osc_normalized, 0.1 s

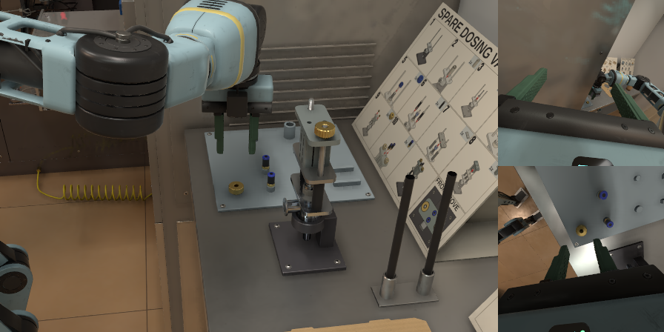R 504 -253 100, -2 -2 -100, 94 -34 -1, 42. L 332 211 547, 70 -70 -14, -70 -71 7, 110. Base. Camera 210 -1063 646, 30 77 -56, 93 -35 2

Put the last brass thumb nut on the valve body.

[-0.003, -0.002, -0.097, 0.003, -0.002, 0.167, 0.23, 0.000, 0.000, 0.000, 0.000, 0.000, 0.000, -1.00, 0.000, 0.000, 0.000]
